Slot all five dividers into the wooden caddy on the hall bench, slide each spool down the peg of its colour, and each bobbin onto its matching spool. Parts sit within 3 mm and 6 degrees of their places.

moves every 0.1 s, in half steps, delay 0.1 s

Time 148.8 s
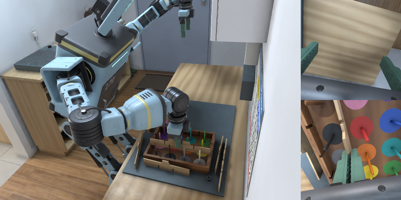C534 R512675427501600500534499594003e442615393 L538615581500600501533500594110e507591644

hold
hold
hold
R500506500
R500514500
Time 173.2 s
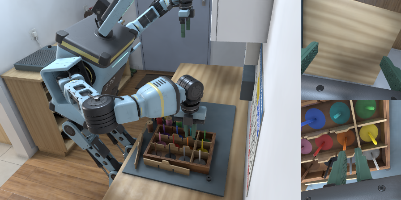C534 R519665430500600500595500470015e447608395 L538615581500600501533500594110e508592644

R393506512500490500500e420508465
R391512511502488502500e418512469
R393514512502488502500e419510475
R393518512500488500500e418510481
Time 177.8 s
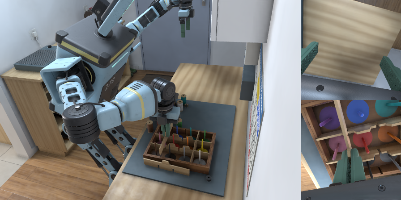C534 R500670438499600500594501466003e439611392 L538615581500600501533500594110e508592644

R500514500
R500512500
R500510500
hold
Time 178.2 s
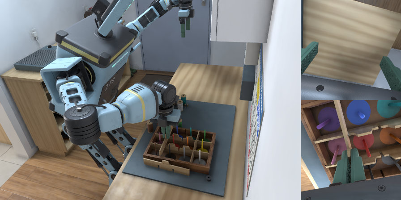C534 R500673439499600500594501466003e439612392 L538615581500600501533500594110e508592644

hold
hold
R500504500
R500508500
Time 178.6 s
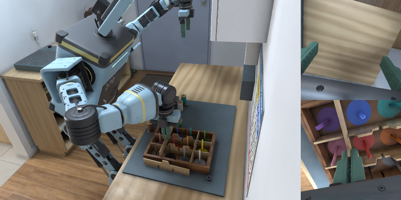C534 R500674439499600500594501466003e439612392 L538615581500600501533500594110e508592644

R500508500
hold
hold
hold
R500506500
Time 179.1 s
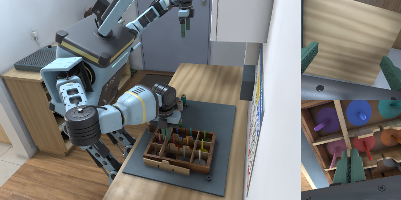C534 R500675439499600500594501466003e439613392 L538615581500600501533500594110e508592644

R500514500
R500520500
R498520500
R498516500
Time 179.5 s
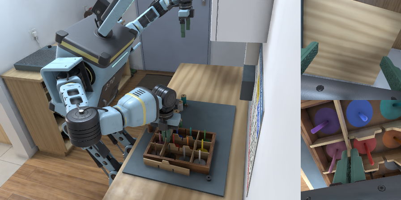C534 R500679439499600500594501466003e440614392 L538615581500600501533499594110e508592644

R500512500
hold
hold
hold
R500502498500500500514
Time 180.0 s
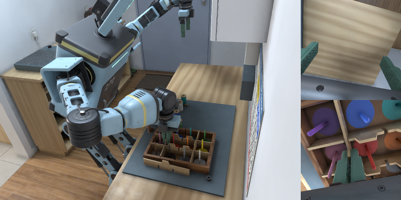C534 R500680439499600500594501466003e440615392 L538615581500600501533500594110e508592644

R500502498500500500508
hold
hold
hold
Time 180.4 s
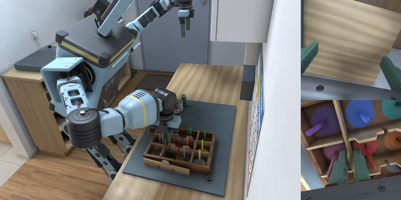C534 R500680438499600500594501466011e440615392 L538615581500600501533500594110e508592644

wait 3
R500478502
R500454500500502500503
R499438496500506500500e492468499
R499436492500512500495
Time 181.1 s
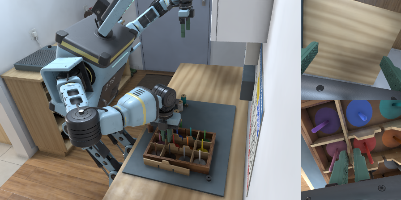C534 R500674438499600500594501465014e439611392 L538615581500600501533500594110e508592644

R498452486500524500500
R497474479500534500500
R497488477500538500500
R497492477500538500500 L500500500
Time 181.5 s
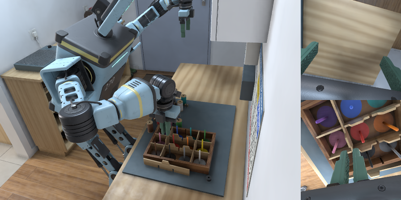C534 R500665435499600500585500447009e436609391 L538615581500600501533500594110e508592644

R498496475500538500500
R498498475500538500500
R496498475500538500500
R495500477500538500500e484494496
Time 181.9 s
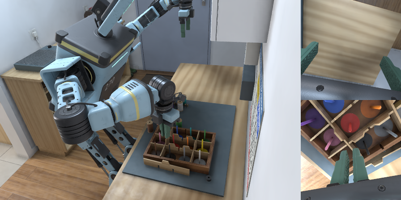C534 R499664430499600500566501425009e433609390 L538615581500600501533500594110e508592644

R497500477500538500500
R498500475500538500500
R498502475500538498500
R498504475500536500500
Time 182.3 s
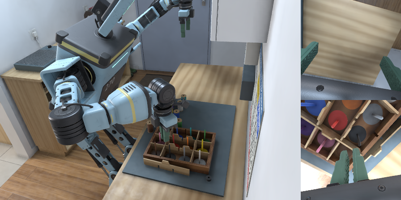C534 R499664424500600501542501409009e429609389 L538615581500600501533500594110e508592644

R498504475500536500500
R497504477498538500500
R497506477498538500500
R496506475500538500500
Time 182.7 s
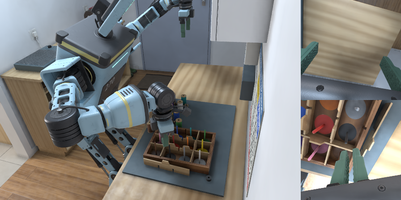C534 R498665419500600500515500401009e427610388 L538615581500600501533500594110e508592644

R496506475500538500500
R498508475500538500500
R497510477500538500500e492498499
R497510477500536500500
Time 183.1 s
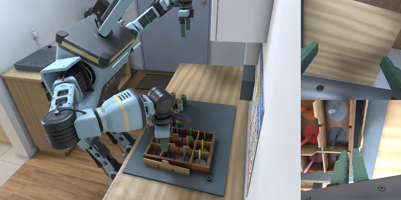C534 R498667414500600500486500401009e425610387 L538615581500600501533500594110e508592644

R497512477500534500500
R497518481500530500500
R498524488498518500500
R499528496
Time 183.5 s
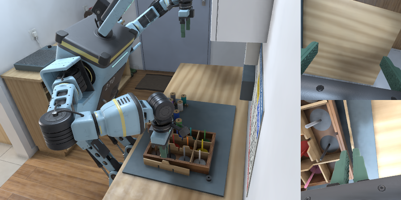C534 R497670410500600500463500407009e423612387 L538615581500600501533499594110e508592644

R500518500500502500500
hold
R500502500
hold
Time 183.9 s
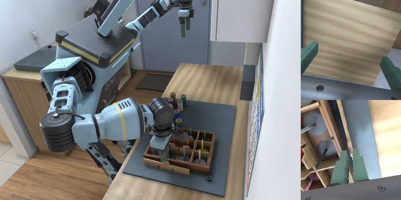C534 R497673409500600500461500408009e423612387 L538615581500600501533500594110e508592644

R500500500
hold
R502502500
R502506500
R502510500
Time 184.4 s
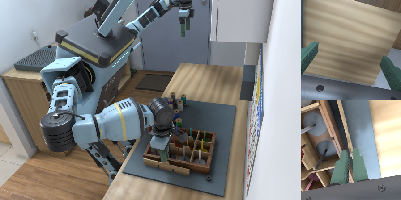C534 R497674409500600500461500408009e424613387 L538615581500600501533500594110e508592644

R502512500
R502512500
R500512500
R500512500
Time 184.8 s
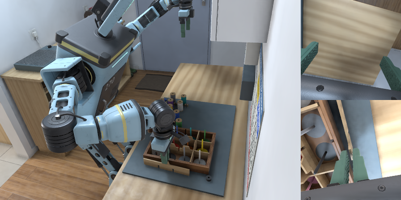C534 R498676409500600500461500408009e424613387 L538615581500600501533500594110e508592644

R500512500
R500512500
R500510500
R500510500
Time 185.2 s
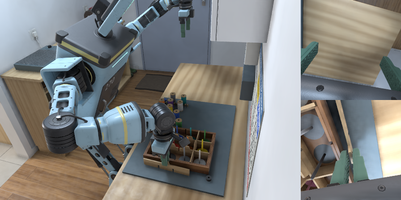C534 R497679409500600500461500408009e424614387 L538615581500600501533499594110e508592644

R500512500
R500512500
R500510500
R500508500
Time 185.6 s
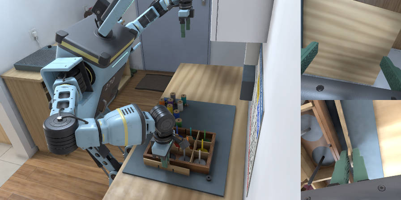C534 R498681409500600500461500408009e424615387 L538615581500600501533499594110e508592644

hold
R500502500
hold
hold
R500500500500498500491
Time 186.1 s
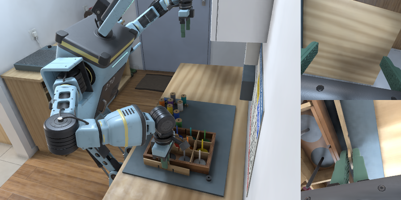C534 R497682409500600500461500408009e424615387 L538615581500600501533500594110e508592644

hold
hold
hold
hold
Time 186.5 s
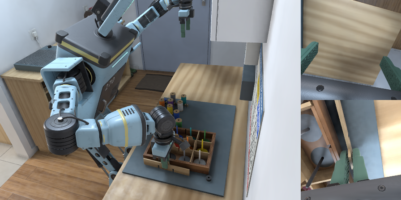C534 R497682409500600500462500407004e424615387 L538615581500600501533500594110e508592644

hold
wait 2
R500478500
R500452502
R501428504500494500500e500468502
